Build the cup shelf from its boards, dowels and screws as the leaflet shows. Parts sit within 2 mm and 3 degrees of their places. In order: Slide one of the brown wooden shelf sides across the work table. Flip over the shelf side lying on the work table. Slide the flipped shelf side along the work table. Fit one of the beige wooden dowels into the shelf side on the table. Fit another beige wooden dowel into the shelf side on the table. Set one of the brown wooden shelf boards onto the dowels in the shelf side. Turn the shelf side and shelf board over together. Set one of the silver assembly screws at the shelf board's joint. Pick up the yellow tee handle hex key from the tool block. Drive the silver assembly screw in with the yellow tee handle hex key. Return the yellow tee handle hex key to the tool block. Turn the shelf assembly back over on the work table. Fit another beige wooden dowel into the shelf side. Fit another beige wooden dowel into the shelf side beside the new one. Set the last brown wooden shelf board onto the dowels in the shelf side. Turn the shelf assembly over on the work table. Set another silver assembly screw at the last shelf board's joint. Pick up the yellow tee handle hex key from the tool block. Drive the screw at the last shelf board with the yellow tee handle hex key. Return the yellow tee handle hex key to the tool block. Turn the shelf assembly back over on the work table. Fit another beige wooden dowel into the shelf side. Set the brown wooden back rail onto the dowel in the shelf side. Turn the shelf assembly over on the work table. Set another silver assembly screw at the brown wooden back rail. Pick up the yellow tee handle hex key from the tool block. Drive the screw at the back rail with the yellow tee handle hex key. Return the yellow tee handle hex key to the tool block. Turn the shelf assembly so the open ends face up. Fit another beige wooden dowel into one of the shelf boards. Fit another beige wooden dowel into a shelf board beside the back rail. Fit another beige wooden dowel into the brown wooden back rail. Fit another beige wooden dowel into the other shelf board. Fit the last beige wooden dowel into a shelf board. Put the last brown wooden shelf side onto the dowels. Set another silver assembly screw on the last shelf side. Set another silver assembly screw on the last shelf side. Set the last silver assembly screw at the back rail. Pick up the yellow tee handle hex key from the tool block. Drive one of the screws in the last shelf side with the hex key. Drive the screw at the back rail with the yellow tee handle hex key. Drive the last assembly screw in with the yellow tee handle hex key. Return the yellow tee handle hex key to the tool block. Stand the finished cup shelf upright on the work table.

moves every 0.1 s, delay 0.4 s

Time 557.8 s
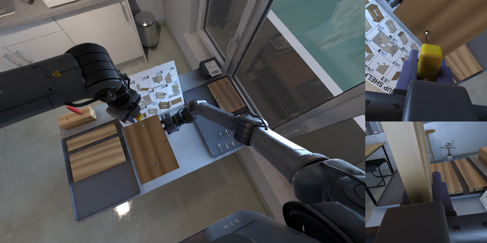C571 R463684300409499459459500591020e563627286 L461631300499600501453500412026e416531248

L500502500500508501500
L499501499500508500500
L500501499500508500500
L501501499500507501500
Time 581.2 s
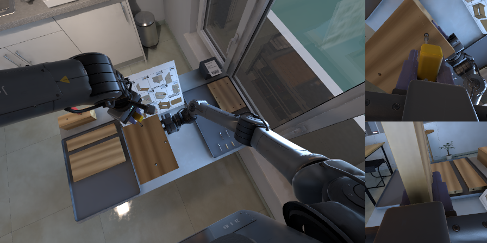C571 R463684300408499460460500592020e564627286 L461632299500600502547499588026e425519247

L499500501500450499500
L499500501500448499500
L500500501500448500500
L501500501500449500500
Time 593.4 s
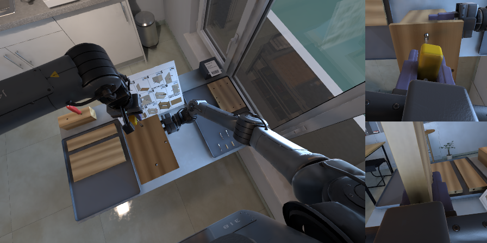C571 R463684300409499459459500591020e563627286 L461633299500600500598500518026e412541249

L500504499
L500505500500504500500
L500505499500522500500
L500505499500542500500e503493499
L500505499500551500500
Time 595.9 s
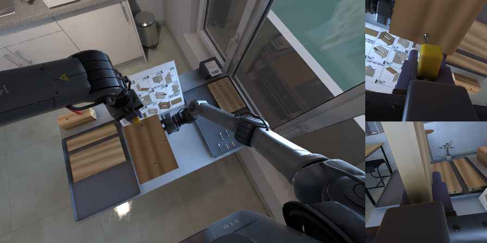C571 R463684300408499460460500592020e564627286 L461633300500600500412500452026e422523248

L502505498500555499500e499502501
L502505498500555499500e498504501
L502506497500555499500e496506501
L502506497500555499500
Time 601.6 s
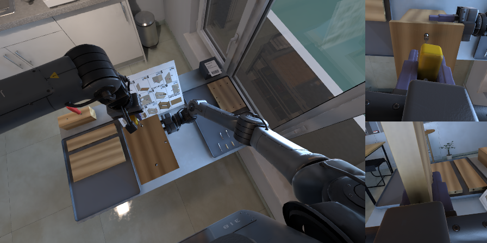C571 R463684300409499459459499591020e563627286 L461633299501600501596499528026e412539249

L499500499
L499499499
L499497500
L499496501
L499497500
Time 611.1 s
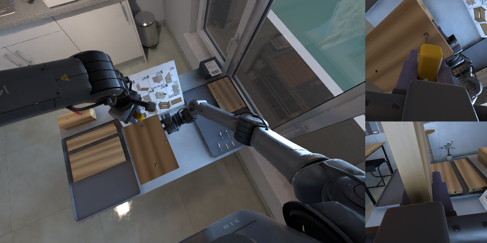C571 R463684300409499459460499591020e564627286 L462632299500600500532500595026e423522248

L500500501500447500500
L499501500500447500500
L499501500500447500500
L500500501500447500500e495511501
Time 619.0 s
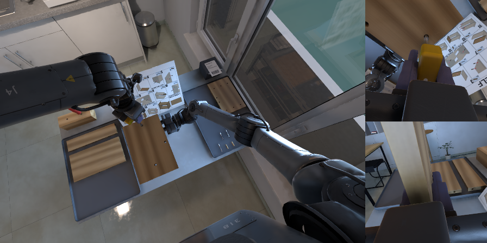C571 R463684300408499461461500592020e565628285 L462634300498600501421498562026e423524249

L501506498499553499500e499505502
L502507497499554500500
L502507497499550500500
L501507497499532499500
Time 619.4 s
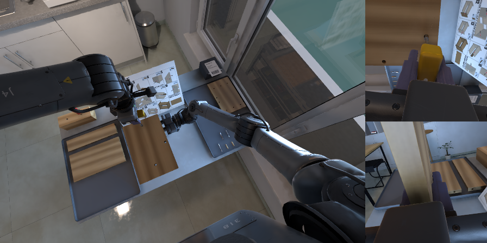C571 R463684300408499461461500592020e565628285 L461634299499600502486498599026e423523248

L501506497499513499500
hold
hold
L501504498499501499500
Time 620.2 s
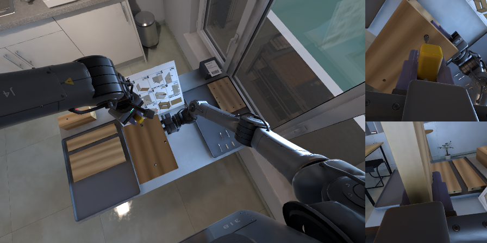C571 R463684300408499461461500592020e565628285 L461634299499600502557499582026e425521248

L500497500500457499500
L501500501500449500500
L501500501500448500500
L501500501500448500500
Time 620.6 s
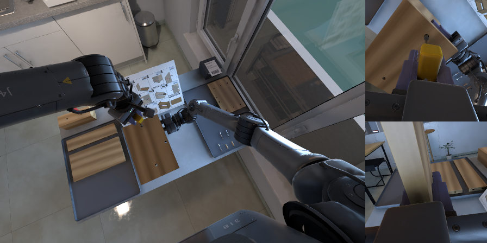C571 R463684300409499460460499591020e564627286 L461633299500600501550499586026e424521248

L499500501500447500500
L499500500500447500500
L499500500500447500500
L500500500500447500500e495511501
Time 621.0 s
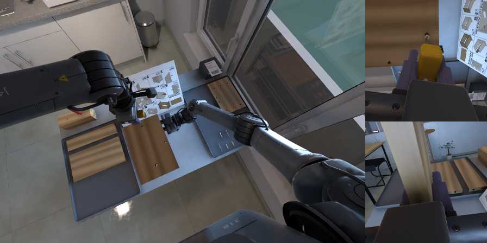C571 R463684300409499460460499591020e564627286 L462633299500600500475500597026e420526248

L500500501500448500500
L500500500500448500500
L500500500500447500500
L499500501500447500500e497507501
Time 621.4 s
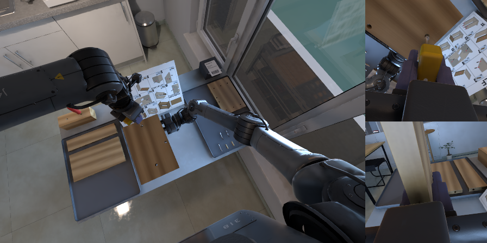C571 R463684300409499459459499591020e564627286 L462633299500600500412500548026e416533249

L499500501500447500500e501498500
L499500500500447500500
L500500500500447499500e501498500
L500500500500447500500
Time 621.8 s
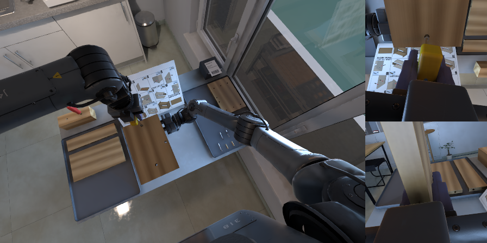C571 R463683300409499459459499591020e564627286 L462633299500600500405500469026e413538249

L499500500500448500500e501499500
L498501500499447499500e500498499
L499499500500447499500
L501499500500448500500e500500500
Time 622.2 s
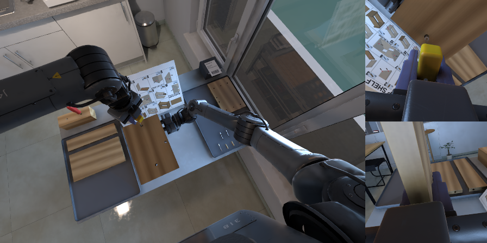C571 R463684300409499459459499591020e564627286 L461633299500600501457501409026e413538249

L500500499499447500500e501498500
L500499499500447500500e501498500
L500500499500447500500e500499500
L501500500500448500500
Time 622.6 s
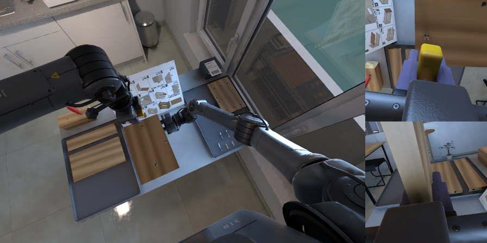C571 R463684300409499459459499591020e564627286 L461633299501600500537500407026e413539249

L500500500500451499500e497509500
L500500500500470500500
L500499500500490500500
hold
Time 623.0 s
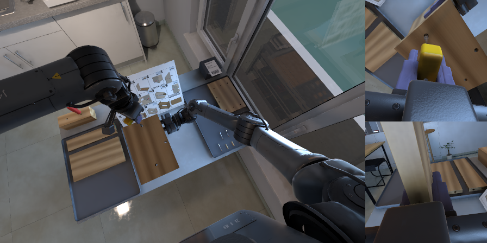C571 R463684300409499459459499591020e564627286 L461633299500600501593500463026e413538249

hold
L499500500500502500500
L498501500500503500500
L498501500
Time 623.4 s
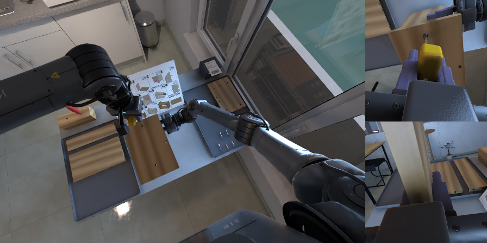C571 R463683300409499459459499591020e564627286 L461632299500600501600500499026e412540249

L499502500
L500503500
L500503500
L499504499
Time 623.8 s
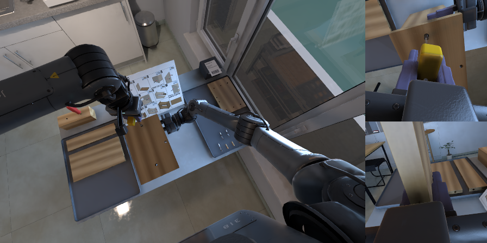C571 R463683300409499459459499591020e564627286 L461633299500600501600500497026e412540249

L499503499
hold
hold
L499504499
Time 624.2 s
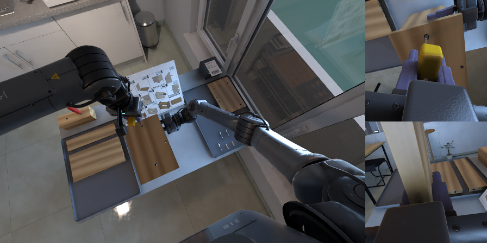C571 R463683300409499459459499591020e564627286 L461634299501600501600499497026e412540249

L499505500499504501500
L499506499500522501500
L499506499500542501500e505492501
L500506498500553501500
L500506498500554501500
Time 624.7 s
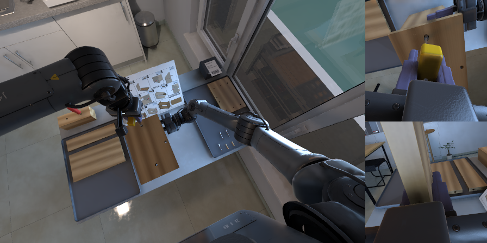C571 R463683300409499459459500591020e564627286 L461634299501600501600499496026e411541248

L500506499499542501500
L501506499499528501500e506494503
L501506498500522501500
L500506498500520500500
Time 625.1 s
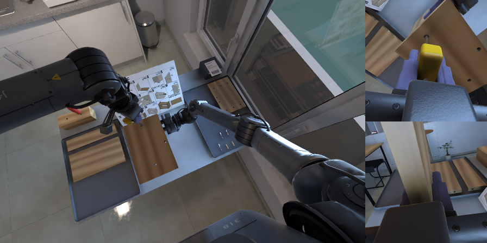C571 R463683300408499461461500592020e565628285 L461634299501600501580500440026e413538248

L500506498499521500500
L500506498499521500500
L500506497500521500500
L500506498500521500500
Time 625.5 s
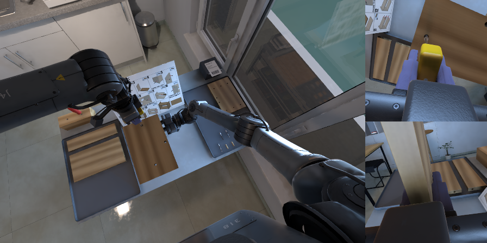C570 R463684300408499461461500592020e564627285 L461635299500600501551501414026e415535249

L501506498499520501500e506496502
L501506499499520501500
L500506498500521500500
L501506498500524500500
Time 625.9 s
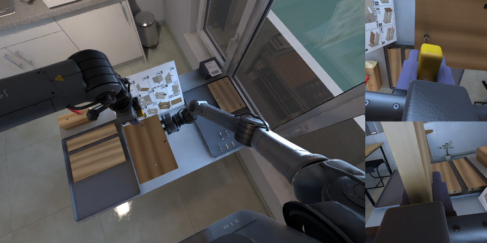C570 R463684300408499461461500592020e564627285 L460635299501600501526501403026e415534248

L502506498500536501500e508493502
L502506499499549501500
L501506498499555500500e510489501
L501506497500556500500
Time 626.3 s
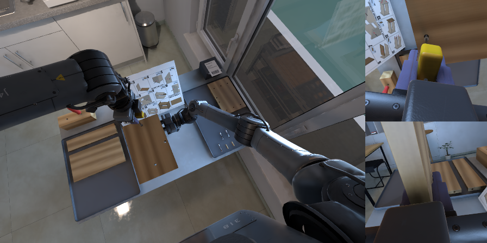C571 R463684300408499461461500592020e565628285 L460634300501600501499501400026e416531248

L502506497500556500500
L502506498499557500500e505498502
L502506498499557500500e501503502
L501506497500556500500e500502501
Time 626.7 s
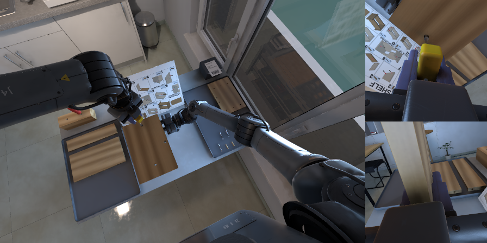C570 R463684300408499461461500592020e564628285 L461634300500600500435500424026e420527249

L501506497500556500500e498504501
L501506497499557500500
L501506497499557500500e500503502
L501506497499556500500e499504502
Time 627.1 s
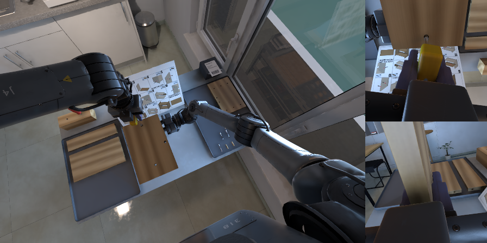C571 R463684300408499461461500592020e565628285 L461634300499600501400499495026e422524249

L501506497499556500500e499504502
L500506497499557500500
L500506497499557500500e501502502
L501506497499556501500e501503502
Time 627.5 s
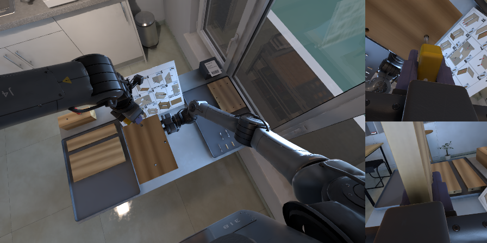C571 R463684300408499461461500592020e564628285 L461635299500600501428499569026e422524248

L501506497499556501500e501503502
L500506497499553500500
L500506497499534500500
L500506497499514500500
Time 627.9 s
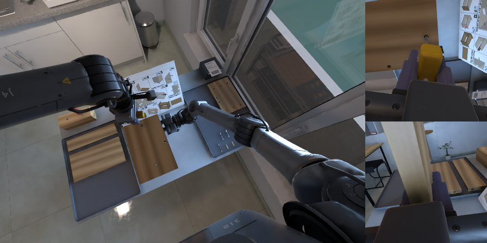C571 R463684300408498461461500592020e564628285 L461635299500600501501499600026e422524248

hold
hold
L500503497499501500500
L500501497499499500500
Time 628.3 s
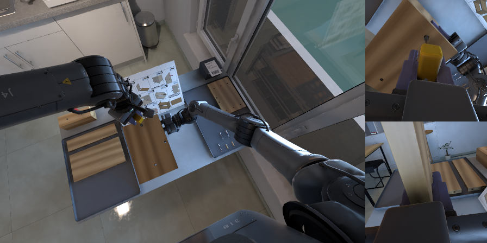C571 R463684300408498461461500592020e564628285 L461635299500600502555498583026e423523248

L500498499
L500495500499497501500
L501495501499478501500
L500498500500458500500
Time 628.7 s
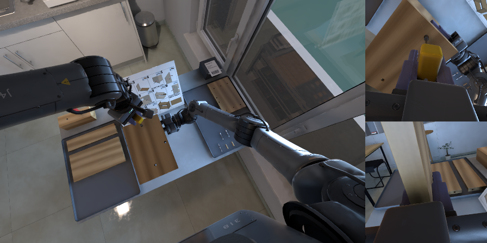C571 R463684300408498461461500592020e564628285 L461635299501600502555498584026e422523248

L501500500500449500500
L501500500500448500500
L501500501500448500500
L500500501500447500500
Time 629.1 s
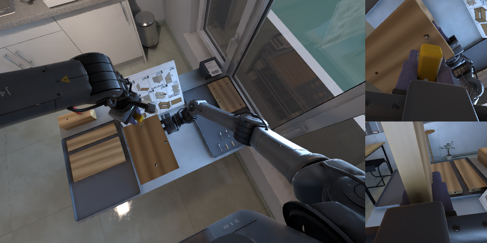C571 R463684300409498460460499591020e563627286 L461634299500600501533499594026e422523248

L500500501500447500500e493511500
L500500500500447500500
L499500500500448500500
L499500501500448500500
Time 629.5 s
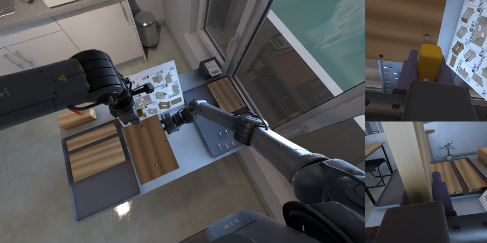C571 R463684300409499460460499591020e563627286 L462634299500600500454500589026e418530249

L500500501500447500500e495510501
L500501501500447500500
L500501501500447500500e499501500
L500500500500448500500
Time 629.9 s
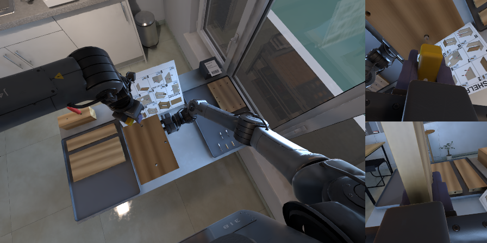C571 R463683300409498460460499591020e564627286 L461633299500600500404500528026e415535249

L499499500500448500500e498502499
L499501500500447500500e500498499
L499500500500447500500
L500499500500447500500e500498500
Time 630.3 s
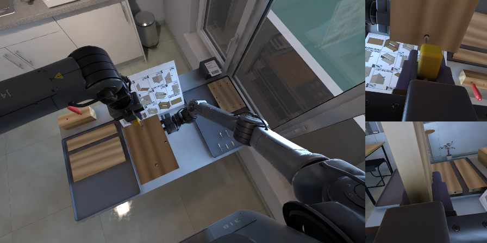C571 R463684300409499460460499591020e563627286 L461634299500600500414500449026e413539249

L500500500500447500500e500497500
L500499500500448500500e500498499
L499500499500447499500e500499499
L499500499500447499500e499500499
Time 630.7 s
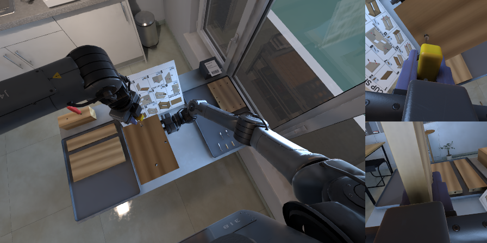C571 R463683300409498460460499591020e564627286 L461634299500600500478500402026e413539249

L500500500500447500500e501499500
L501500501499447500500
L500499500500447499500e500501500
L500500499500451500500e500496499
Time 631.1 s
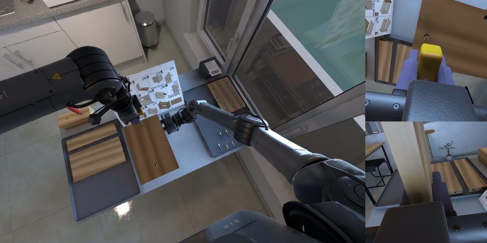C571 R463684300409499460460499591020e563627286 L461633299500600501556500417026e413538249

L500499500500470500500
L500500500
hold
L500500500500500500500
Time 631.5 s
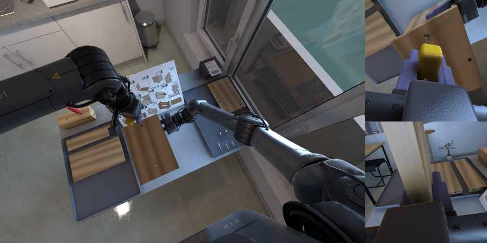C571 R463683300409499460460499591020e564627286 L461633299500600501599500484026e413539249

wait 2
L500500500500498500500
L500500500500496500500
L500501500500497500500
L500502500
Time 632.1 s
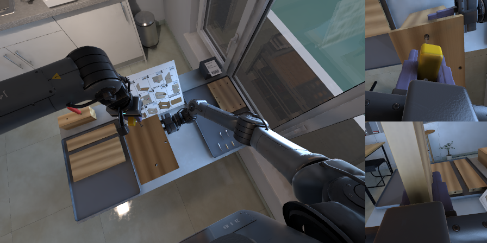C571 R463683300409499460460499591020e564627286 L461634299500600501600499501026e413539249

L500502500
L500502500
L500503500
L500503500
